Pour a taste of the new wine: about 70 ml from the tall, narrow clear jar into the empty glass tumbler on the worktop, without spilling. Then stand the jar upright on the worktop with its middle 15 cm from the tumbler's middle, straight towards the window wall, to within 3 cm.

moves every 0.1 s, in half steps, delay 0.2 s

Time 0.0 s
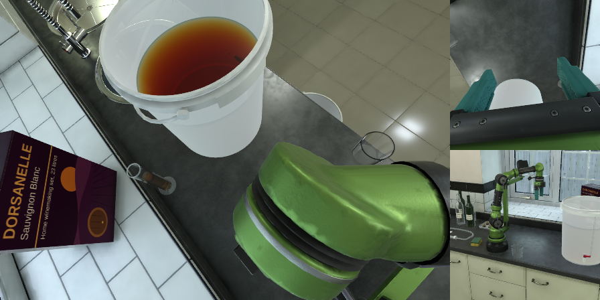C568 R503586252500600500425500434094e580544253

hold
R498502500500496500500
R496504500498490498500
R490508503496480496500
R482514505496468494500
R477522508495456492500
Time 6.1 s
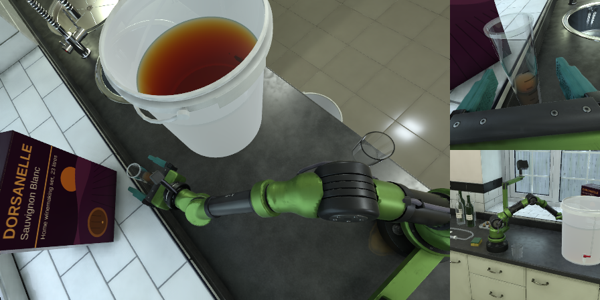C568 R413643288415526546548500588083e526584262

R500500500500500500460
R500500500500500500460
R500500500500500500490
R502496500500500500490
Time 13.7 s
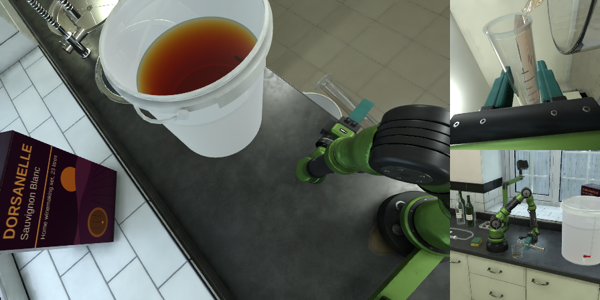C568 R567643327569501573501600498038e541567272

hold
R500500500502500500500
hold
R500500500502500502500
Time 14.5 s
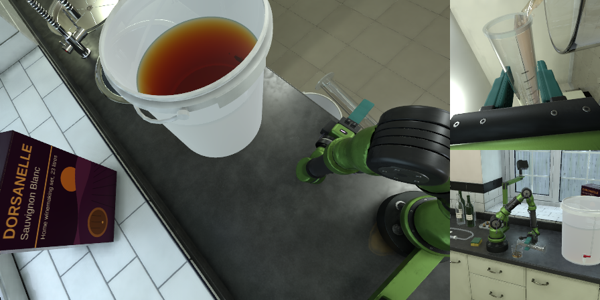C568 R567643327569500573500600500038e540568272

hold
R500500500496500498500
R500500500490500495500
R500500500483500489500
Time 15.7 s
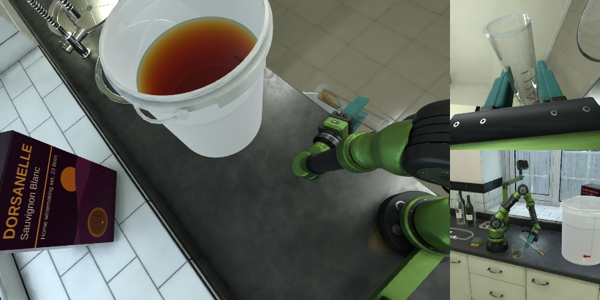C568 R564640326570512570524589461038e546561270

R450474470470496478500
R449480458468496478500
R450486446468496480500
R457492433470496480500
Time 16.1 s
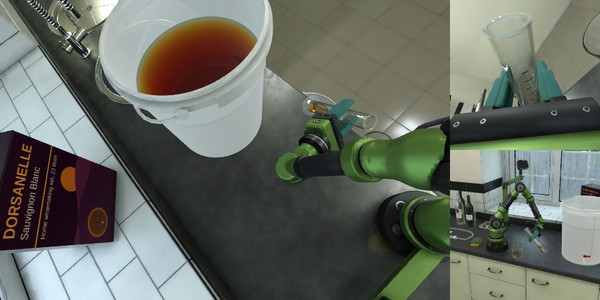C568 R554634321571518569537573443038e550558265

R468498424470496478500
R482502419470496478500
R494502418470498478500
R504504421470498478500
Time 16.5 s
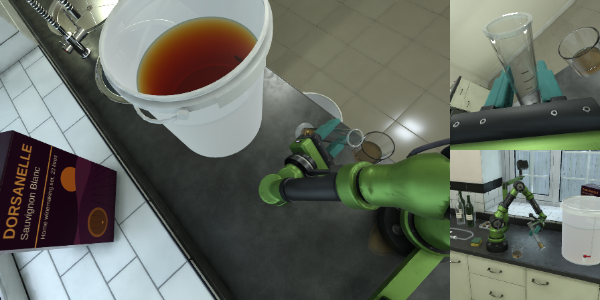C568 R545633305572523566549551429038e549557259

R515506429470498478500
R524514440470498478500
R527522454472498478500
R522530468472500480500
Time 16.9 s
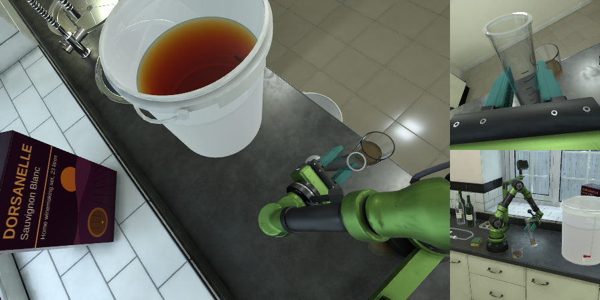C568 R547634289574525562557525422038e550557254

R515534481475500484500
R507532491485500491500e479516514
R504526498496500496500
R500514500
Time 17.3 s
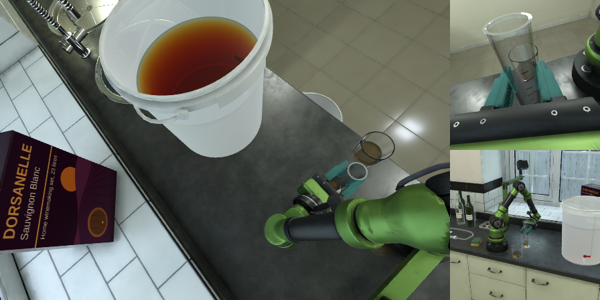C568 R551641282577526558560501420038e547559254

hold
hold
R500500500500500500500
hold
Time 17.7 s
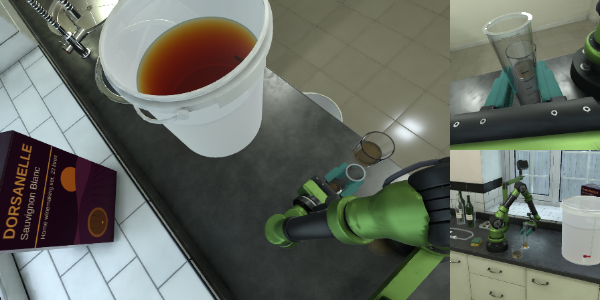C568 R551643282578526557559500419038e544561255

hold
hold
hold
hold
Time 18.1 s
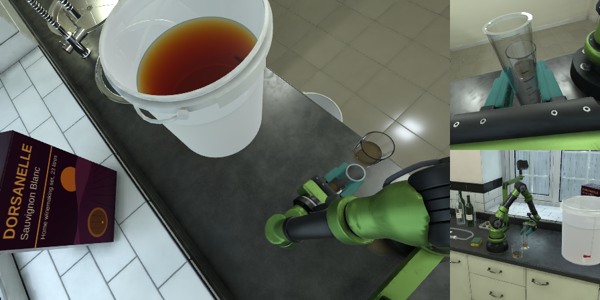C568 R551643282578526557559500419038e544561255

hold
hold
R500500500500500500540
R500500500500500500540
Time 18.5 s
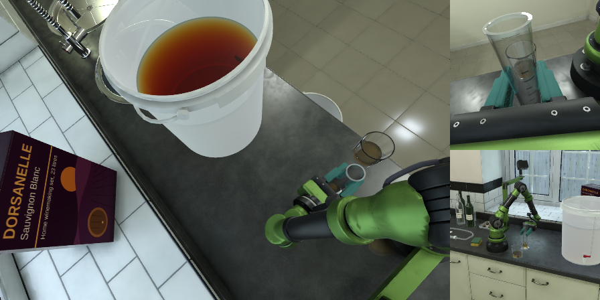C568 R551643282578526557559500419038e544561255

R500500500500500500540
R500500500500500500540
R500500500500500500540
R500500500500500500540
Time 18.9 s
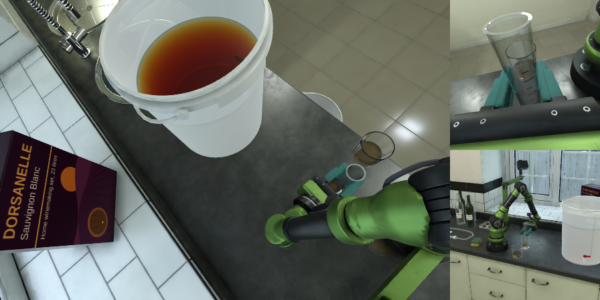C568 R551643282578526557559500419043e544561255

R500500500500500500529
hold
hold
hold
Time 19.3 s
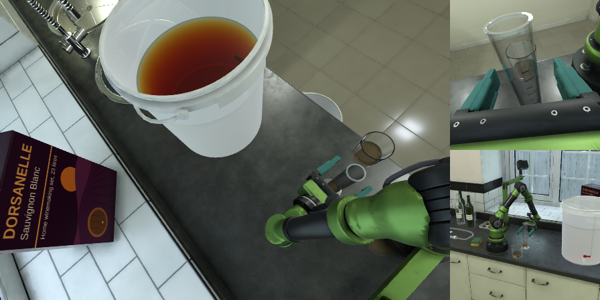C568 R551643282578526557559500419090e544561255

R498500498
R489498493
R477496484
R462486473
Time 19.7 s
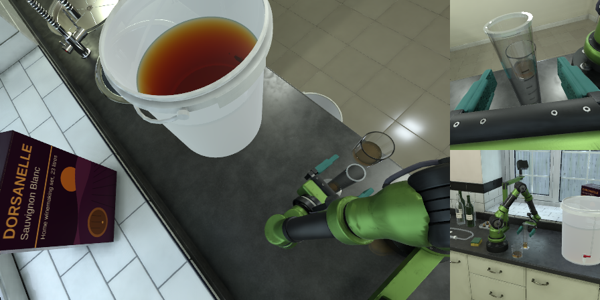C568 R551643282578526557559500419094e544561255

R449476464
R443466458
R447458460
R455456465
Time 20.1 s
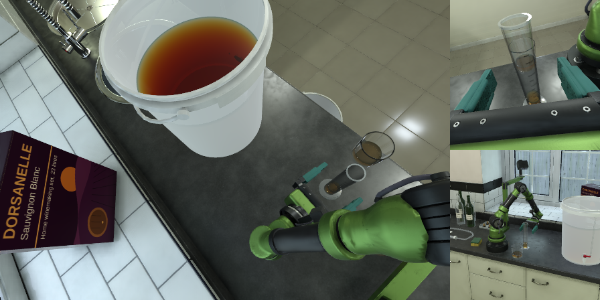C568 R542639275578526557559500419094e543562252

R464460473e503498484
R475470482500500500500e502500496
R485482491e502500500
R496492496
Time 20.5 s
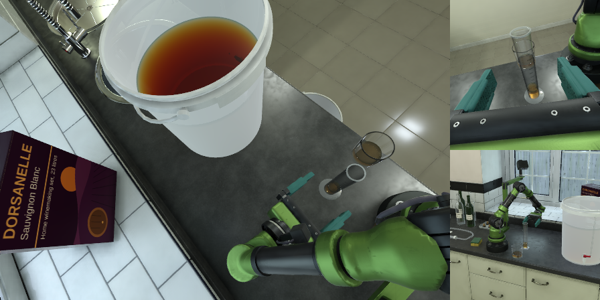C568 R532630268578526557559500419094e543562246

R500498498
hold
hold
hold
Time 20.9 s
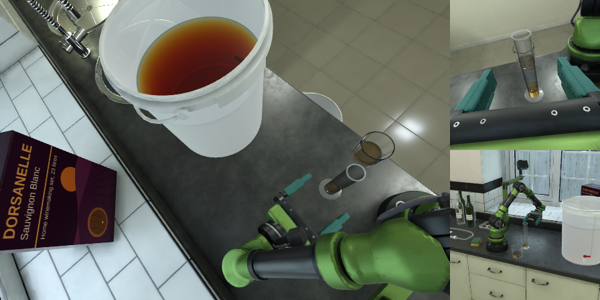C568 R531628267578526557559500419094e543562246

hold
hold
hold
hold
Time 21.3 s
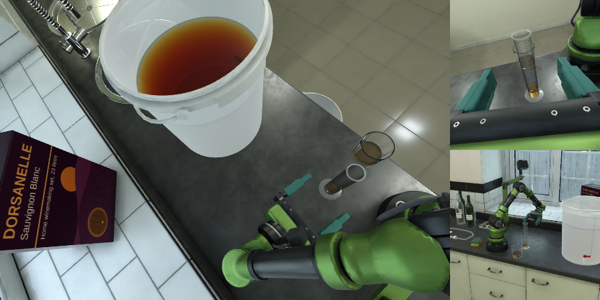C568 R531629267578526557559500419094e543562246

hold
hold
hold
hold
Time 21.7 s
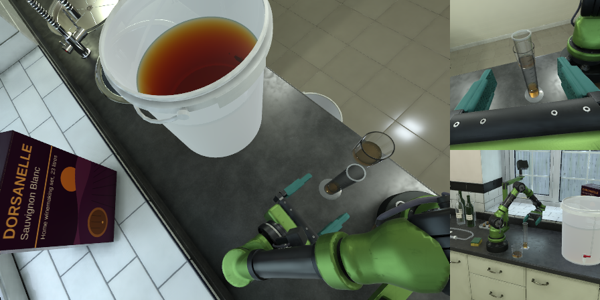C568 R531629267578526557559500419094e543562246

hold
hold
hold
hold
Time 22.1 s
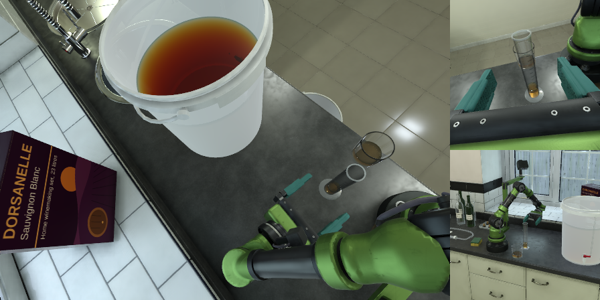C568 R531629267578526557559500419094e543562246

done
